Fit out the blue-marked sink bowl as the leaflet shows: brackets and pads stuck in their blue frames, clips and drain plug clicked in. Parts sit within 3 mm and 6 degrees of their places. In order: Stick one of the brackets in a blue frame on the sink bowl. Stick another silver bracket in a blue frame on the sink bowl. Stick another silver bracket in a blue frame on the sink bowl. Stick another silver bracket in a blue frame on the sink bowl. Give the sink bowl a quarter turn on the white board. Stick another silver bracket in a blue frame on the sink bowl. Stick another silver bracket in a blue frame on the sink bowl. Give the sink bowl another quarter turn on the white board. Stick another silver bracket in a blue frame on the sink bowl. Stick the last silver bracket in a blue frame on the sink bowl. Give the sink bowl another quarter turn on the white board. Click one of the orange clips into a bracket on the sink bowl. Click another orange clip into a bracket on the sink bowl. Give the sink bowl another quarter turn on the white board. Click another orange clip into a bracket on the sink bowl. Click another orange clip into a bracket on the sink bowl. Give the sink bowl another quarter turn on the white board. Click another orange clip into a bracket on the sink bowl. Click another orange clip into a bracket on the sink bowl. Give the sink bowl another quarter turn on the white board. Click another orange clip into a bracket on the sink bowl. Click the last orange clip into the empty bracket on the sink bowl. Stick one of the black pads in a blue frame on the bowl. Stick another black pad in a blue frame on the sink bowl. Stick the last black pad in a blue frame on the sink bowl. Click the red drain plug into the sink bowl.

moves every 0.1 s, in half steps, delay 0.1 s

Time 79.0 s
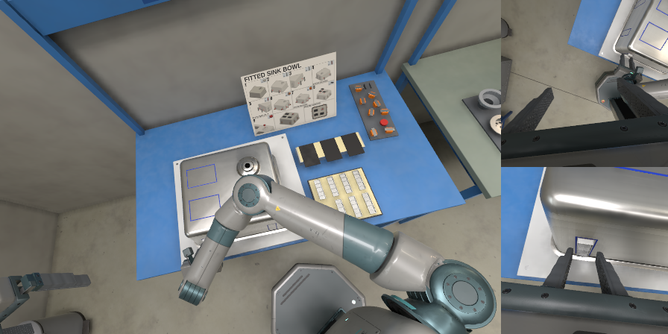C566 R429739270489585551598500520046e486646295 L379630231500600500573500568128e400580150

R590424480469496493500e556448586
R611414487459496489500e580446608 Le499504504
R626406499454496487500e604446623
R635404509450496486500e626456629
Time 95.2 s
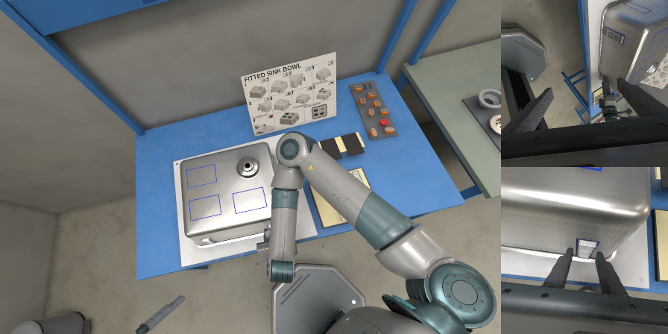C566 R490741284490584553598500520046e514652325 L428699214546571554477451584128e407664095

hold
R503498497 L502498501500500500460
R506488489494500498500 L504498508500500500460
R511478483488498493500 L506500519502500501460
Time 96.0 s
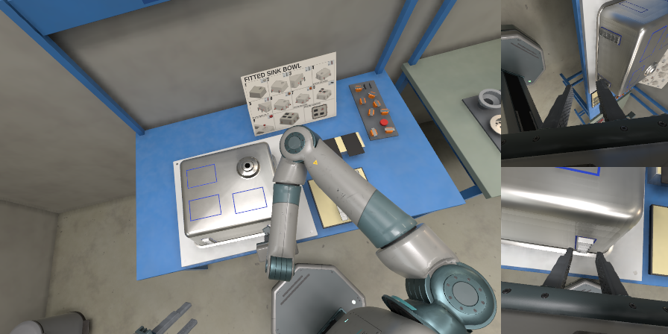C566 R493736281495591541598496521046e521645331 L429701221543571556479447582031e405675103

R571440486440496472500 L513510633525506541484
R586442491436498472500e665450568 L513508641524508545500
R603448499433500473500e691468565 L512508643522508546500
R616458508432504475500 L513506641520510545500
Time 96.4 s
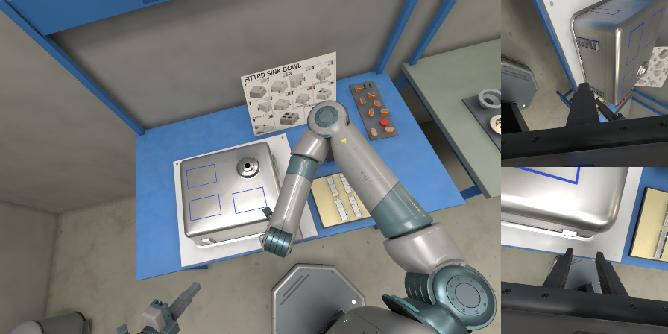C566 R507726279511599506596488526046e546637342 L431703245529571564499433574000e401691126

R629472519432506477500 L514508626513508539500
R640488530433508480500 L512508607511506529500
R641508541435510485500 L512508579506504519500
R636524547436510489500 L509506557504502512500
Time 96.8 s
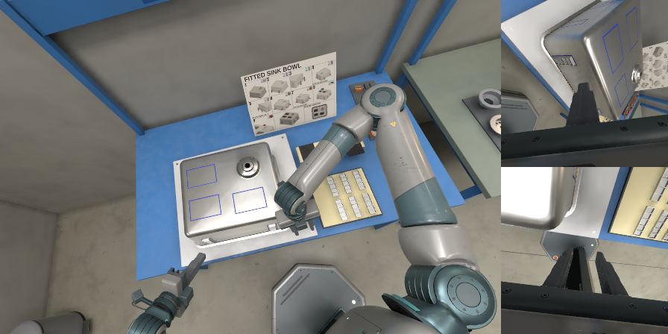C566 R525723283521594473595486528046e584640347 L433705263519571568513429570000e401699147

R627540555438510495500 L506504530
R618554562441512498500 L503502514
R607566569445510499500
R595572573449510500500e565540475
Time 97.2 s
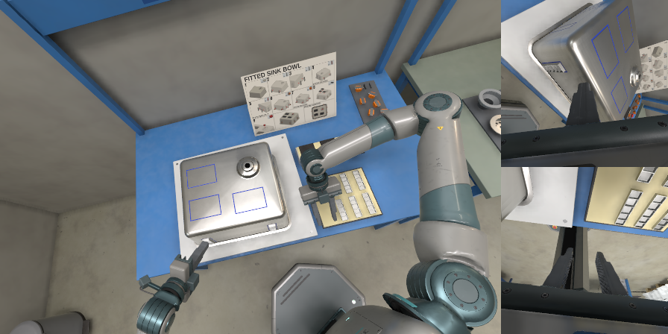C566 R545729292521578441597493525046e612649341 L434705269517571569517429569000e402700152

R581568570457508501500
R567558563468506501500
R551544548480502501500
R538530535489500500500
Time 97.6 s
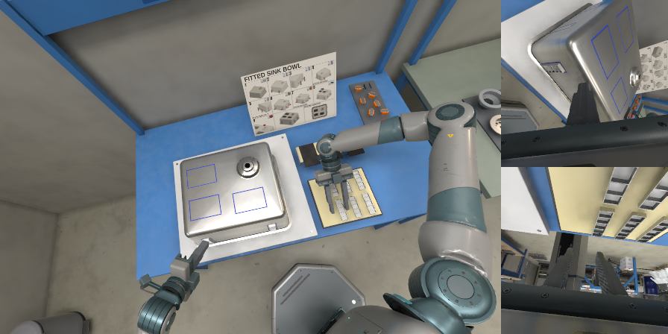C566 R558740304517561423598499521046e617654339 L434706269517571569517429569000e402700152

R523516519
hold
R504502501
hold
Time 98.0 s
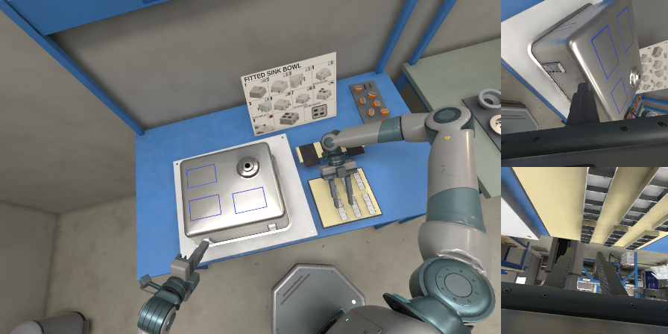C566 R562743308517558421598500521046e617655338 L434706269517571569517429569000e402700152

hold
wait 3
R497498497 L498498495
R496496494
hold
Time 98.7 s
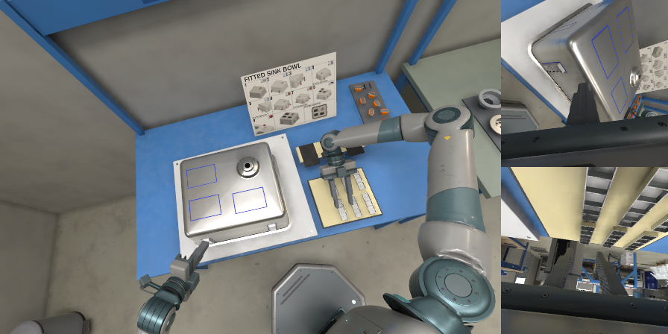C566 R562743307517559421598500521046e617655338 L433706269517571569517429569000e402700151

hold
hold
R502516494
R502532488
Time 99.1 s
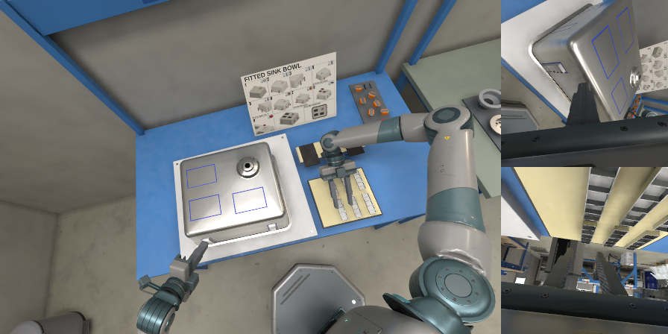C566 R561744307517559421598500521046e617656339 L433706268517571569517429569000e402700151

R504546482
R504548482
R504540484
R503530491
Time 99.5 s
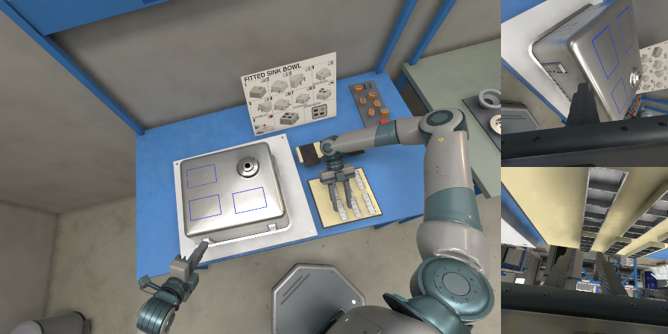C566 R562752305517558421598500522046e615659339 L433706268517571569517429569000e402700151

R502516494
R501508498502500501460
R499502497502500501460
R499498497500500500469
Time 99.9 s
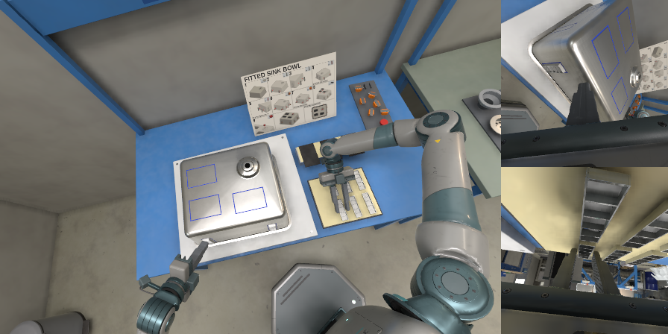C566 R562754304517559421598500521025e614660339 L433706268517571569517429569000e402700151

hold
R501498498
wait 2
R495488502502496505500
R491476507506494513500
R481466517511488523500e513474500
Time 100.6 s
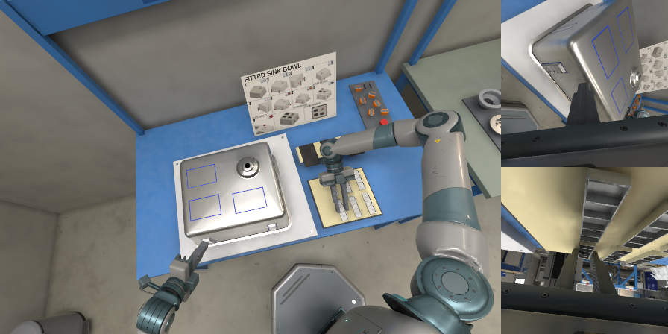C566 R561752305517560422597502523025e615660339 L433706268517571569517429569000e402700151

R474464525514484533500e517466500
R462462535518478543500
R452460544522472551500
R444460550525468554500
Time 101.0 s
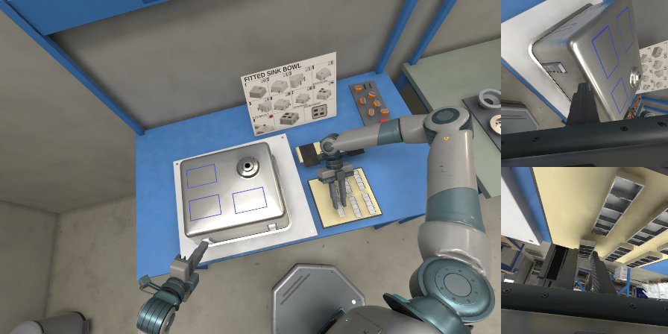C566 R557747309512568428593517532025e618654338 L433706268517571569517429569000e402700151

R438460552527464555500
R435462555529462555500
R433462556531460556500
R432464558531458554500
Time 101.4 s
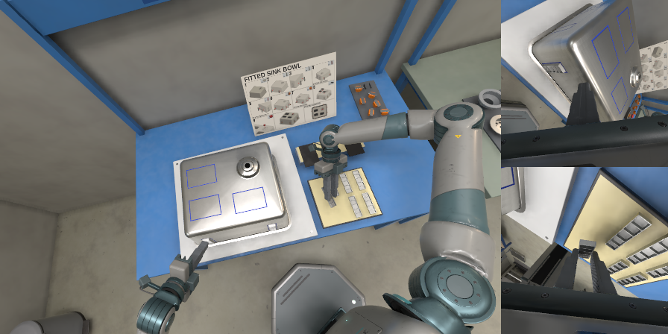C566 R546741320501582443572539557025e620651338 L433706268517571569517429569000e402700151

R431466556532458552500
R429468555534458553500
R429468555534458553500e504486499
R429468555535458551500
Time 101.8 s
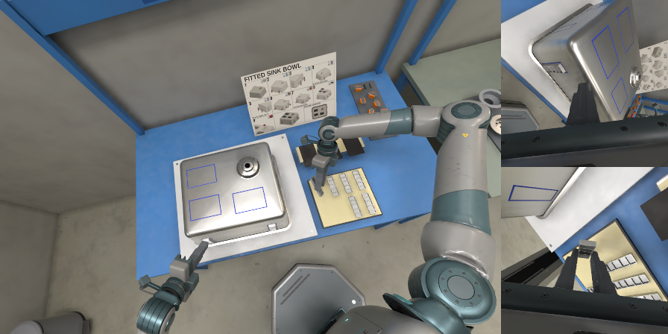C566 R534736329487589457543544579025e621649337 L433706268517571569517429569000e402700151

R429470555537458552500
R429472555539460550500
R429472555541460551500
R429472555542462547500
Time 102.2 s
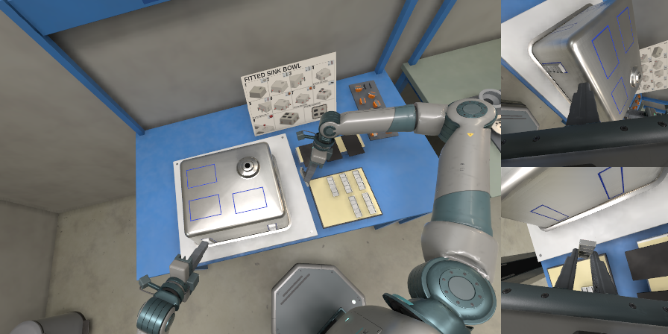C566 R524732337472591469515536592025e623648337 L433706268517571569517429569000e402700151

R431472556545464546500
R434474553543468541500
R442478549537474533500
R451482542530480524500e487500506
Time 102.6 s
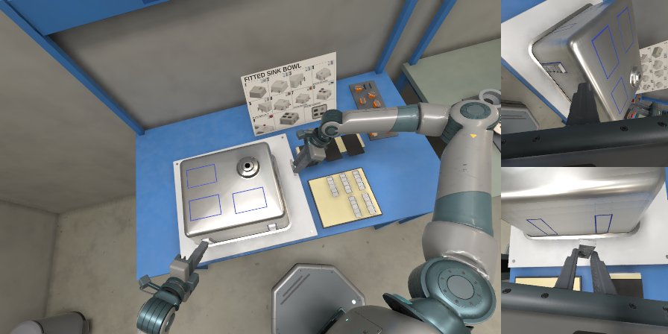C566 R513728346455588483489513599025e624649336 L433706268517571569517429569000e402700151

R460486534522486516500
R475488521
R488492510
hold
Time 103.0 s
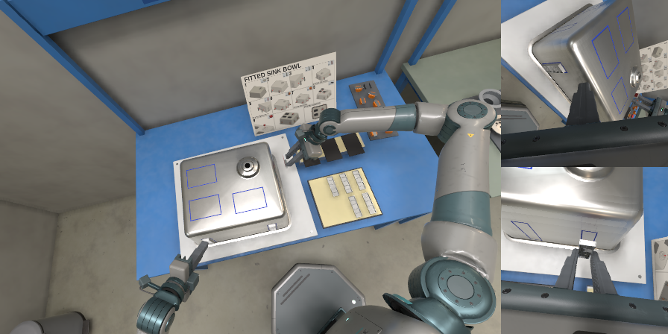C566 R507726352448585489481501598025e622649337 L433706268517571569517429569000e402700151

R498496499502500501500
R501498498
hold
hold
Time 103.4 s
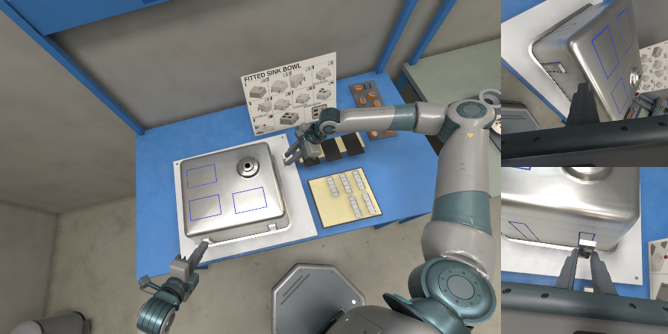C566 R506726352448585490481500598025e622649337 L433706268517571569517429569000e402700151

hold
R489520494
R477542492
R467564490
R463572491
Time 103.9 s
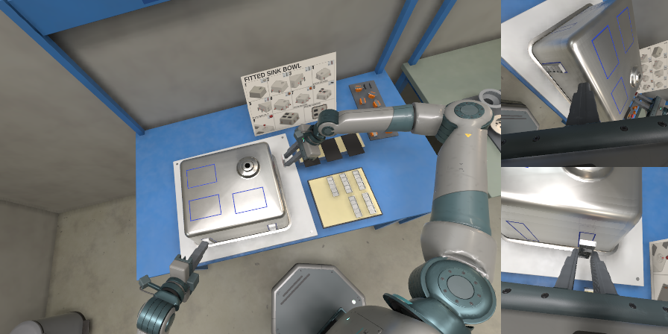C566 R504730352448585490480500598025e618651338 L433705268517571569517429569000e402700151

R467562490500500500500
R474548490
R481526493
R487512495
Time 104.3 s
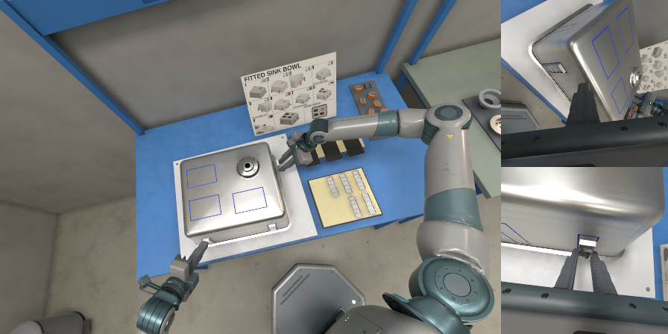C566 R499741351448585489480500598025e613656340 L433706268517571569517429569000e402700151

R489502496
R489500494499500502500
hold
hold
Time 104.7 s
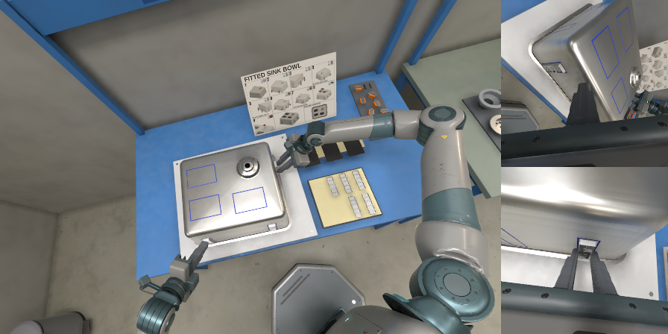C566 R498741350448585489481500598025e612656340 L433705268517571569517429569000e402700151

hold
hold
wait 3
R495498496499500502521
hold
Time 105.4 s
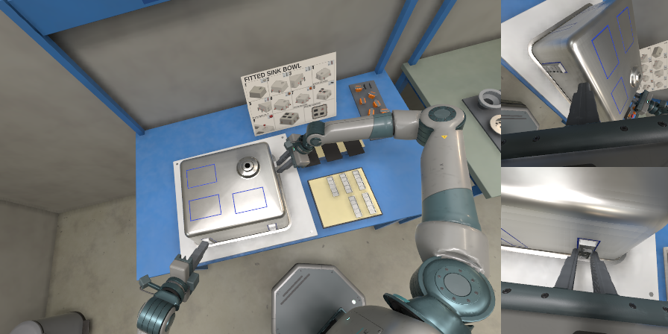C566 R497741350447584489480500598045e611656340 L433706268517571569517429569000e402700151

hold
hold
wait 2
R515490495497502497500
R531484492492506493500
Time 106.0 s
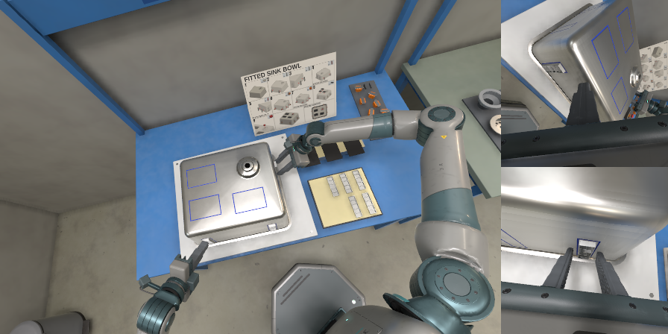C566 R497741350447584489480500598046e611656340 L433705268517571569517429569000e402700151

R552478487484512486500e520476497
R563478478476518478500
R576478468469526469500
R581482459463532461500
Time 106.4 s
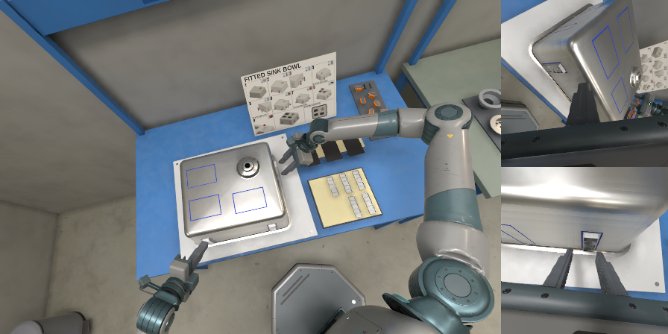C566 R505738348453587485488511599046e616652339 L433706268517571569517429569000e402700151

R585484452461536456500
R589486449460540453500
R591490448460542451500
R592492446463544450500
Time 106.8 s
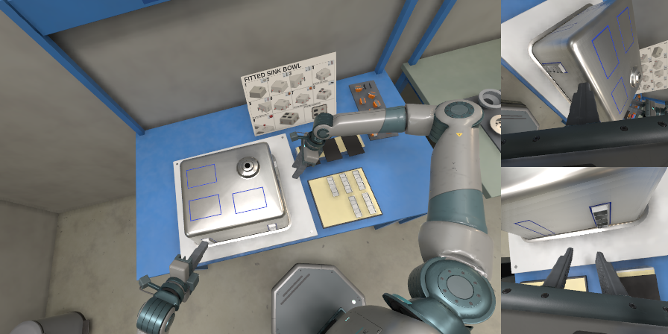C566 R521736340472592471518534592046e618650339 L433706268517571569517429569000e402700151

R594496447463544450500e507488498 L501498498
R594498447463544448500
R596502448465544449500
R593504449466544447500
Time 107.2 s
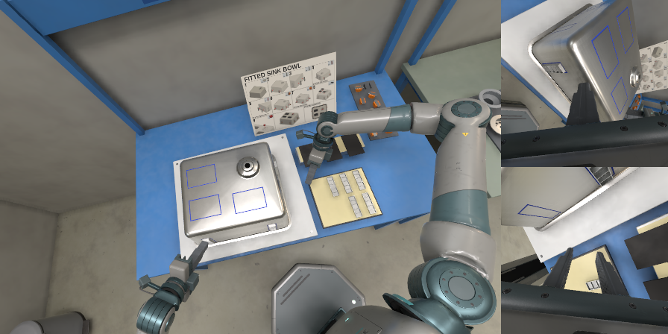C566 R534736333487590459546542578046e621648338 L433705268517571569517429569000e402700151

R595506449466544447500
R593508449466542447500
R595510449466542447500
R594514447467540445500
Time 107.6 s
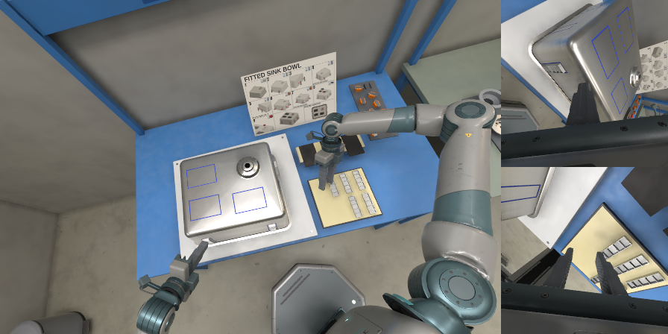C566 R551737324502582442578535552046e624649336 L433706269517571569517429569000e402700151

R596516448467538443500e503514497
R594518447468534442500e498512499
R589518449472528447500
R578518454477522453500
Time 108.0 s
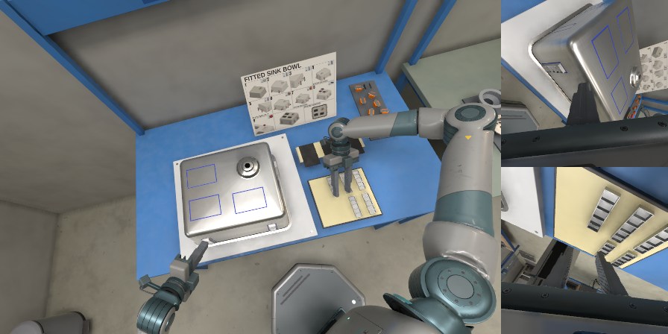C566 R564740317511569429593518532046e625651335 L433705269517571569517429569000e402700151

R564514459483516464500
R550512467490510475500
R532506477495506485500
hold
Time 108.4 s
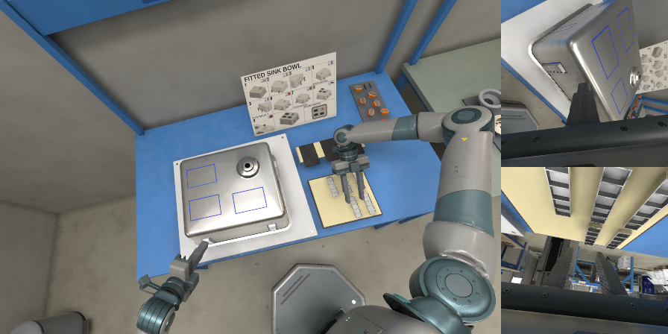C566 R575743311517559421598502522046e626653335 L433706269517571569517429569000e402700151

hold
hold
hold
R500514494
R502532488
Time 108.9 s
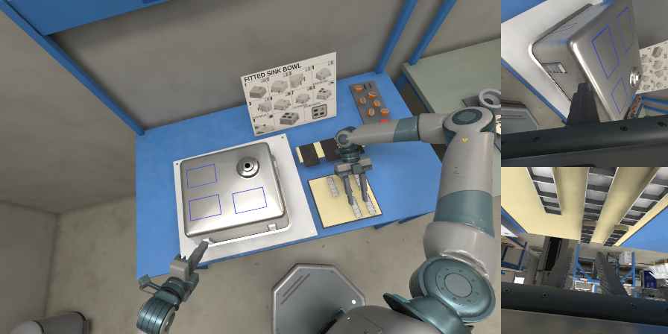C566 R576743310517558421598500521046e626653334 L433706269517571569517429569000e402700151

R502546484502498501500
R502550484
R503542486
R501530492
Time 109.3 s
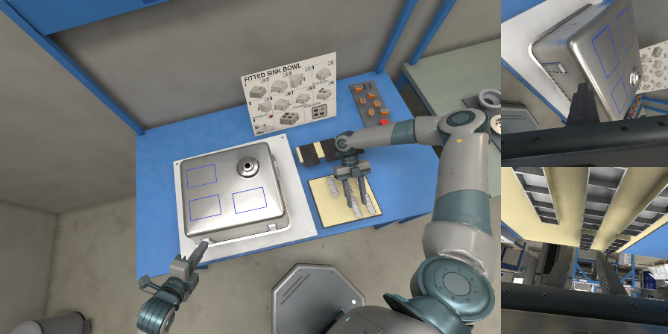C566 R576750308518559421598500522046e624657335 L433706269517571569517429569000e402700151

R502516494
R501506498500500500460
R501500498500500500460
R499498497500500500466
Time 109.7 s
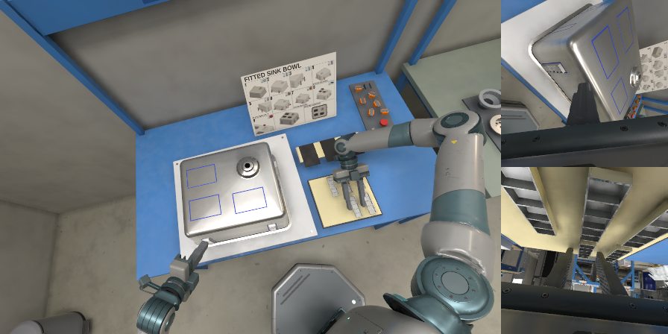C566 R576754308518559421598500522025e623658335 L433705269517571569517429569000e402700151

hold
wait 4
R496488499504498506500
R489478500506494513500
R478468503511490523500
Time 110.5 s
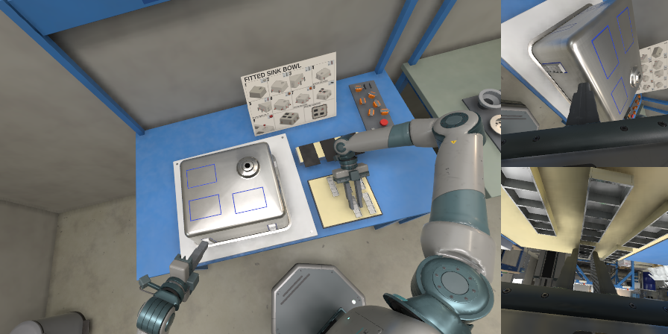C566 R576753308517560422597501523025e624657335 L433706269517571569517429569000e402700151

R467464503514486531500
R454462504519478541500
R443462505525472548500e524468492
R433462508528468553500
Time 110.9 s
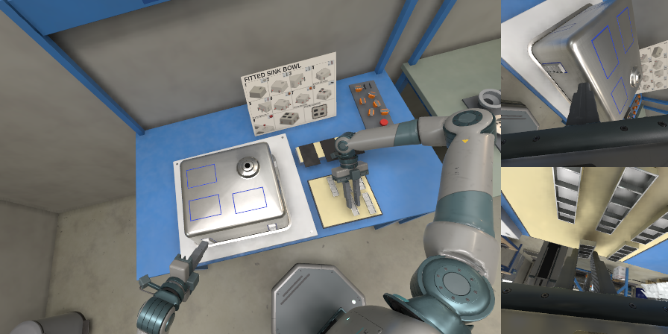C566 R569747309512571430592519535025e629652333 L433706269517571569517429569000e402700151

R430462506529464555500
R425464507529462555500
R423466506531460554500
R421466505532458552500
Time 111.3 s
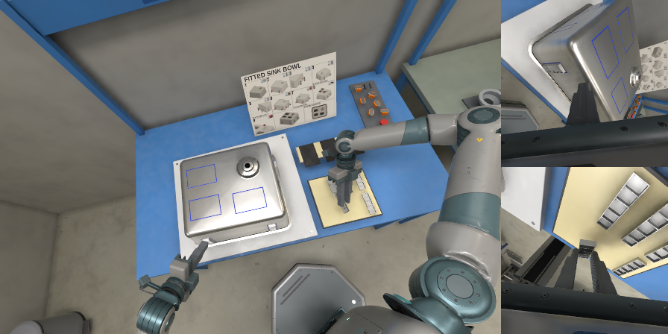C566 R557741310501583445573537557025e632649332 L433706268517571569517429569000e402700151

R421466505532458552500
R420468505533456550500
R420470505533456550500
R420470505533456550500
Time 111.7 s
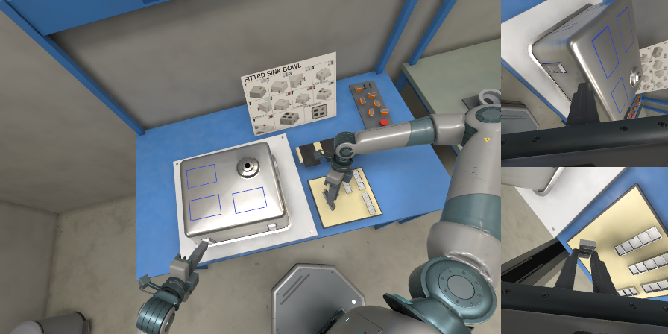C566 R546737311490590458549541577025e632647332 L433706269517571569517429569000e402700151

R421470505535458551500
R421470505535458551500
R423472506537458550500e504492499
R423472506540460549500
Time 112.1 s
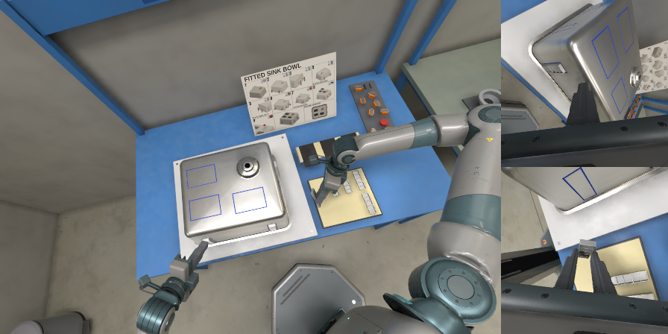C566 R533733313473592471517534593025e633647331 L433706269517571569517429569000e402700151

R423472508540462547500
R427472507538466542500
R435474508535472534500
R446478508529478525500
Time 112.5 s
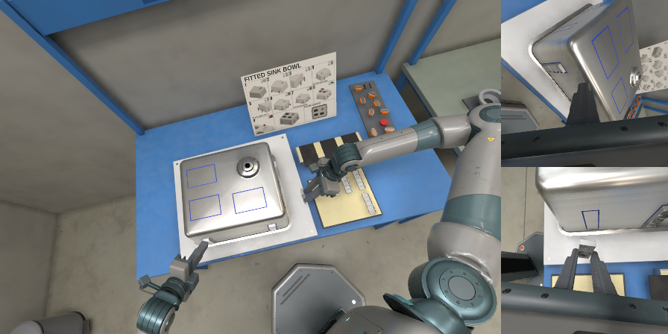C566 R521729314455588484490513599025e633647332 L433706268517571569517429569000e402700151

R457482508522486516500
R471488504514492509500
hold
hold
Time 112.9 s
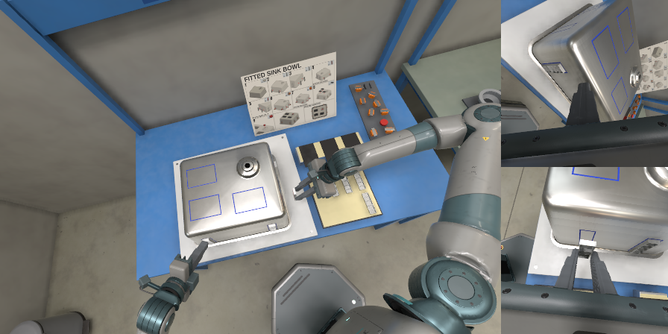C566 R514726316448585490481500598025e630648333 L433706269517571569517429569000e402700151

hold
hold
R491520495499500502500
R479542492
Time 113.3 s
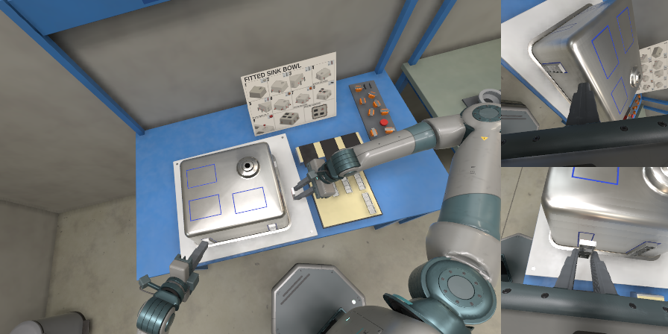C566 R513727316448585490481500598025e630648333 L433705268517571569517429569000e402700151

R470562489
R465568490
R469560491501500503500
R476546491
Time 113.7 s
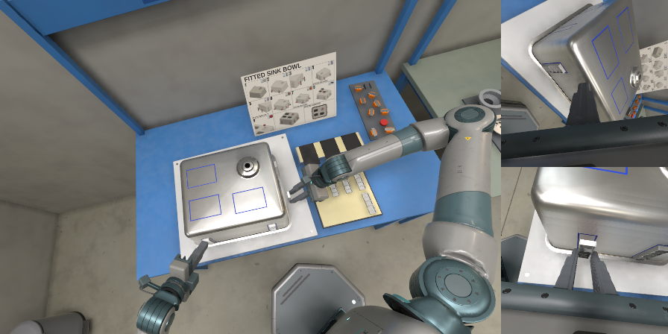C566 R507738314447584490481500598025e623654336 L433706269517571569517429569000e402700151

R483526494
R488512493
R489504496
R491502497
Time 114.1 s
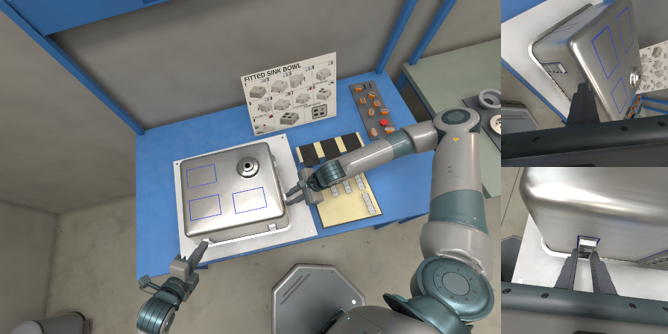C566 R505741314446584490481499598025e620656337 L433705268517571569517429569000e402700151

R493500495
R495498496499500502500
hold
hold
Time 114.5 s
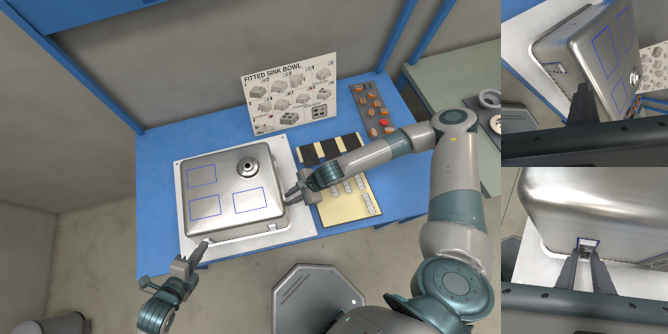C566 R505741314447584490481500598025e619656337 L433705269517571569517429569000e402700151

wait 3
R497498497499500502521
hold
hold
R499500497500500500500
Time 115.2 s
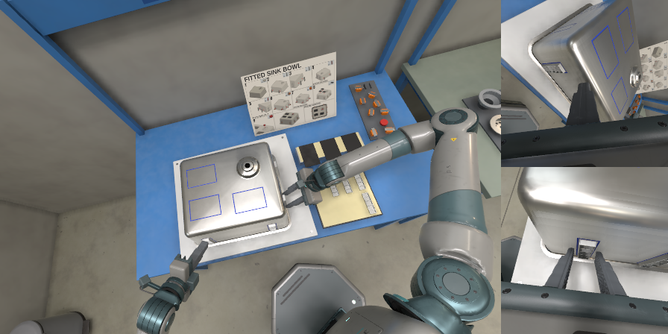C566 R504741314446584490481500598046e619657337 L433706268517571569517429569000e402700151

R499498497
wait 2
R510488502
R523474508498500499500
R532452522497504497500
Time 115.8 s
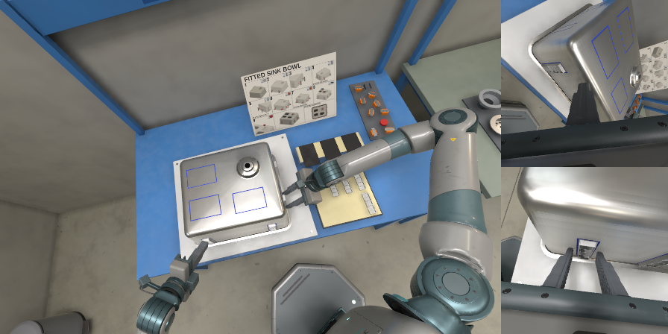C566 R505740314446584489481500598046e621656337 L433706269517571569517429569000e402700151

R533432538494506494500
R524408556490512488500e520446497
R512392572485516484500e501444504
R496384588480522478500e477448515
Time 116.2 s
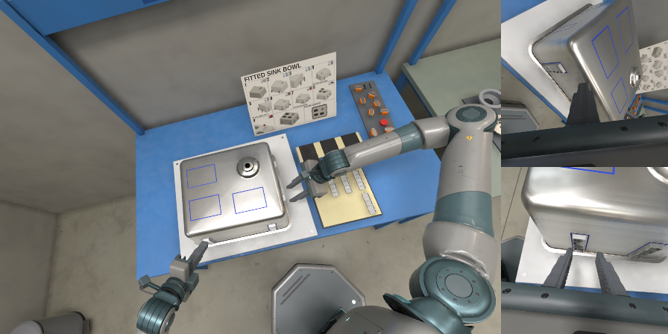C566 R510729321449585489485504599046e625648336 L433705268517571569517429569000e402700151

R484386596477528475460e451452525
R466394605477532470460
R452406608476538468472
R434422612476542466500
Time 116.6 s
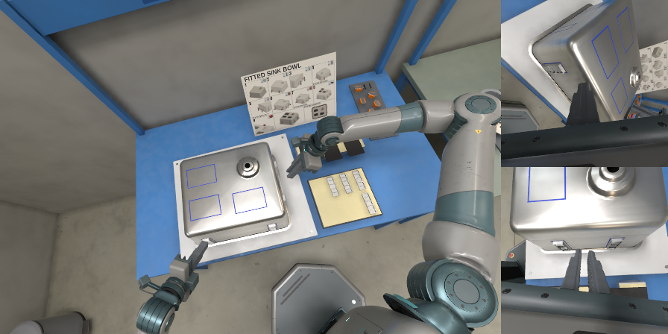C566 R506710340462591484505519598000e616640340 L433705269517571569517429569000e402700151

R417440612477546464500e344462541
R403462609481548465500e323468536
R391478605484550469500e312472525
R383492600487548472500e302486513
